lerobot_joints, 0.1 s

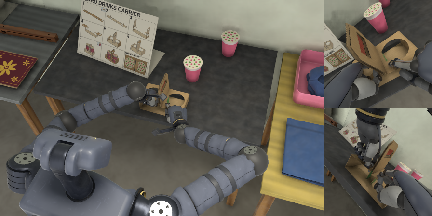R joints 91 42 -118 111 8 -37 100, 577 -76 843, 30 25 -92, 85 36 38, 0, tips 33 78 95, 29 110 121, 5 40 64, -10 37 59, -22 37 54. L joints 60 14 -58 88 34 -94 59, 592 18 854, -16 -6 -99, -99 -5 16, 0, tips 33 -78 94, 29 -110 121, 5 -40 64, -10 -38 59, -22 -38 54. Torso joints 621. Base. Camera -233 -377 2104, 55 23 -81, 33 -94 -4
{"right_j1.pos": 91.3, "right_j2.pos": 42.1, "right_j3.pos": -118.0, "right_j4.pos": 111.2, "right_j5.pos": 7.6, "right_j6.pos": -37.1, "right_j7.pos": 100.4, "right_grip.pos": 0, "right_thumb_x.pos": 32.8, "right_thumb_y.pos": 78.0, "right_thumb_z.pos": 94.5, "right_index_x.pos": 28.9, "right_index_y.pos": 109.7, "right_index_z.pos": 121.3, "right_middle_x.pos": 5.1, "right_middle_y.pos": 40.1, "right_middle_z.pos": 63.9, "right_ring_x.pos": -9.6, "right_ring_y.pos": 37.4, "right_ring_z.pos": 58.6, "right_little_x.pos": -22.1, "right_little_y.pos": 37.4, "right_little_z.pos": 54.3, "left_j1.pos": 59.8, "left_j2.pos": 13.6, "left_j3.pos": -58.0, "left_j4.pos": 87.8, "left_j5.pos": 34.2, "left_j6.pos": -93.8, "left_j7.pos": 59.2, "left_grip.pos": 0, "left_thumb_x.pos": 32.9, "left_thumb_y.pos": -78.2, "left_thumb_z.pos": 94.1, "left_index_x.pos": 29.3, "left_index_y.pos": -110.2, "left_index_z.pos": 121.4, "left_middle_x.pos": 5.1, "left_middle_y.pos": -40.3, "left_middle_z.pos": 64.4, "left_ring_x.pos": -10.0, "left_ring_y.pos": -37.8, "left_ring_z.pos": 58.9, "left_little_x.pos": -22.2, "left_little_y.pos": -37.8, "left_little_z.pos": 54.5, "t1.pos": 620.6, "forward.pos": 0.0, "left.pos": 0.0, "turn_left.pos": 0.0}

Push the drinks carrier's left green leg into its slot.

{"right_j1.pos": 91.5, "right_j2.pos": 41.8, "right_j3.pos": -118.4, "right_j4.pos": 110.9, "right_j5.pos": 8.4, "right_j6.pos": -36.9, "right_j7.pos": 100.0, "right_grip.pos": 0, "right_thumb_x.pos": 32.9, "right_thumb_y.pos": 78.2, "right_thumb_z.pos": 94.3, "right_index_x.pos": 28.8, "right_index_y.pos": 104.0, "right_index_z.pos": 123.2, "right_middle_x.pos": 5.1, "right_middle_y.pos": 40.1, "right_middle_z.pos": 63.8, "right_ring_x.pos": -9.8, "right_ring_y.pos": 37.4, "right_ring_z.pos": 59.3, "right_little_x.pos": -22.2, "right_little_y.pos": 37.7, "right_little_z.pos": 54.3, "left_j1.pos": 59.5, "left_j2.pos": 13.6, "left_j3.pos": -58.1, "left_j4.pos": 87.6, "left_j5.pos": 34.1, "left_j6.pos": -93.4, "left_j7.pos": 59.1, "left_grip.pos": 0, "left_thumb_x.pos": 33.1, "left_thumb_y.pos": -77.4, "left_thumb_z.pos": 95.2, "left_index_x.pos": 30.4, "left_index_y.pos": -110.4, "left_index_z.pos": 121.3, "left_middle_x.pos": 5.1, "left_middle_y.pos": -40.3, "left_middle_z.pos": 64.4, "left_ring_x.pos": -10.1, "left_ring_y.pos": -37.4, "left_ring_z.pos": 59.1, "left_little_x.pos": -22.0, "left_little_y.pos": -37.9, "left_little_z.pos": 54.5, "t1.pos": 620.4, "forward.pos": 0.0, "left.pos": 0.0, "turn_left.pos": 0.0}
